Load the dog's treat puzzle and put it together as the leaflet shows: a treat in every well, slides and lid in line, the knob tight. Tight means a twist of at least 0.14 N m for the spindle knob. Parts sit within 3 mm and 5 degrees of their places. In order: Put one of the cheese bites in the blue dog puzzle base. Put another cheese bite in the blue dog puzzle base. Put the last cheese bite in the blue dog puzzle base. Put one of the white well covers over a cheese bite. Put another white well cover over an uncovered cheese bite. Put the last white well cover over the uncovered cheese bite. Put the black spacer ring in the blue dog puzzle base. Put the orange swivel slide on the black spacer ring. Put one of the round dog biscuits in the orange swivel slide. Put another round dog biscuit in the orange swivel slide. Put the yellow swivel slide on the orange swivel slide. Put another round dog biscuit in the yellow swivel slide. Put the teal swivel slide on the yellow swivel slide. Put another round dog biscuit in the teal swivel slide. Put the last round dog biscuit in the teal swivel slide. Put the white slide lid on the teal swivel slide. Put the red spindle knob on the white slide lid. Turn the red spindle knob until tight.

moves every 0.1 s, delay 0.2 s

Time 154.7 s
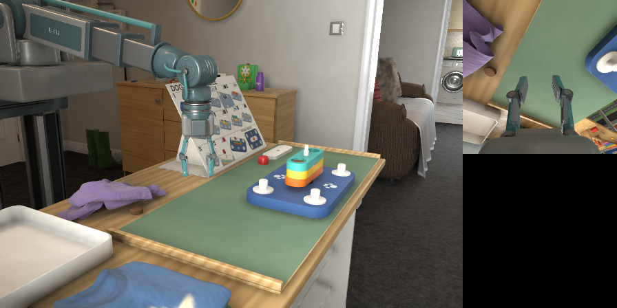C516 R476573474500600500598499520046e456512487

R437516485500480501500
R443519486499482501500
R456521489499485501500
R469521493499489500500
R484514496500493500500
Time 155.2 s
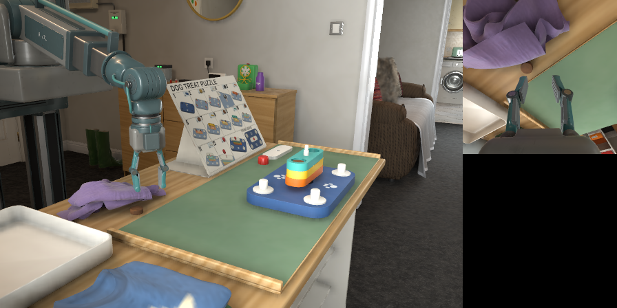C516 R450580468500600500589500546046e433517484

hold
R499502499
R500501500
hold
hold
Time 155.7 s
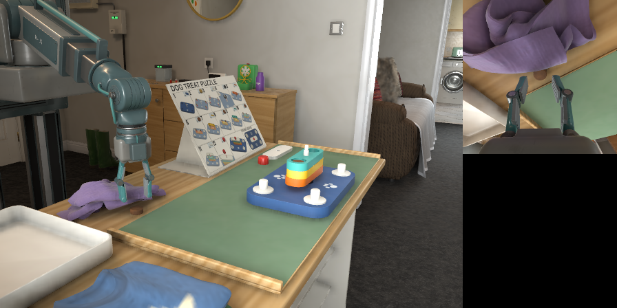C516 R446584467500600500586500551046e429520483

R501506500
R501512500
R501516499
R501516500
R501512500
R501508500
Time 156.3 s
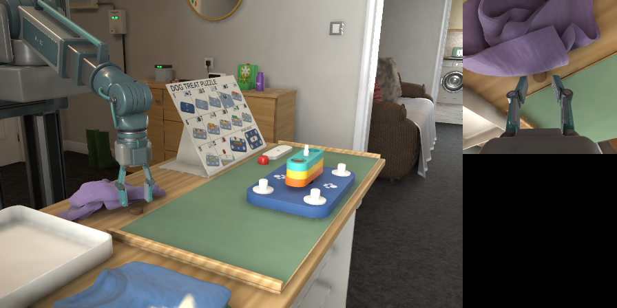C516 R447588467500600500586500551045e430524483

hold
hold
hold
hold
R500500501500500500481
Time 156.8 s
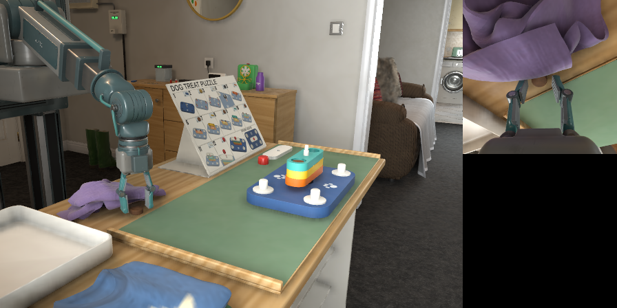C516 R447591467500600500586500551046e430526483

hold
hold
R500500500
hold
hold
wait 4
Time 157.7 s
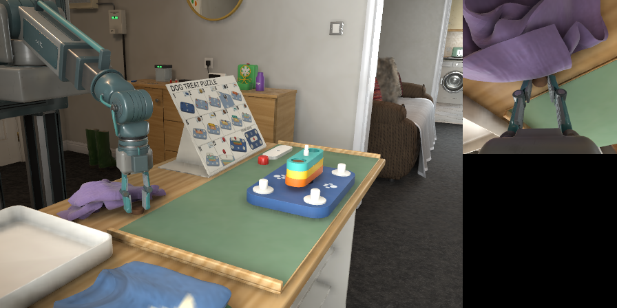C516 R447591467500600500586500551029e430526483

R502495501500501500500
R507485503500502500497
R520476508500506500500
R536473516500510500500
R550475522500514500500
R557478525500516500500
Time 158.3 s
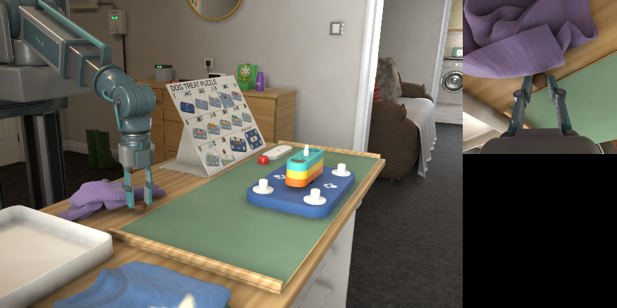C516 R451585468500600500588500548029e435520485

R560480526500517500500
R562480527500517500500
R563480527500517500500
R564479527500517500500
R564479527500517500500
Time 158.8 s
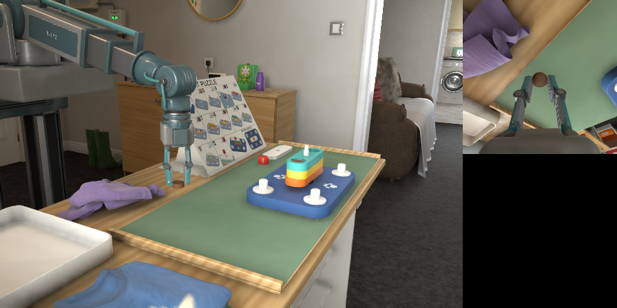C516 R475576479500600499597500526029e458513493

R564479528501516499500
R563481529501516499500
R563482529501516499500
R562483529500517500500
R561482528500517500500
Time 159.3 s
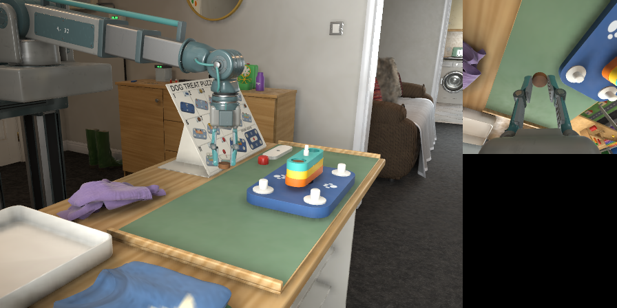C516 R503567490500600500600500502029e483507501

R560482527500517500500
R560481527500517499500
R561481527500517499500
R562482527500516500500
R562487527501516500500
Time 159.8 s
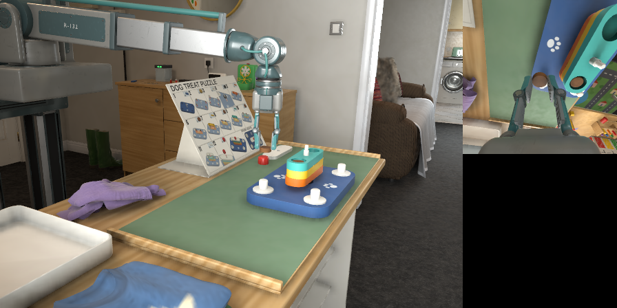C516 R529560502500600499597500477029e508500510

R560494526501516500500
R551504523500514499500
R536514517500511499500
R521516510500507500500
R509512504
